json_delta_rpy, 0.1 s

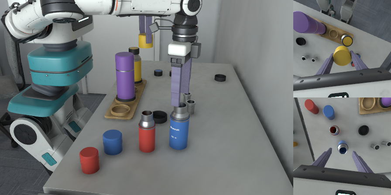R 540 -273 181, 0 0 -100, 25 97 0, 86. L 355 210 237, 1 0 -100, -51 86 0, 67. Base. Camera 552 -970 501, -15 89 -43, 99 16 0

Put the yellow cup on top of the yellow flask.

{"left": {"position": {"x": -14.4, "y": 0.7, "z": 0.6}, "grip": 0.45}}
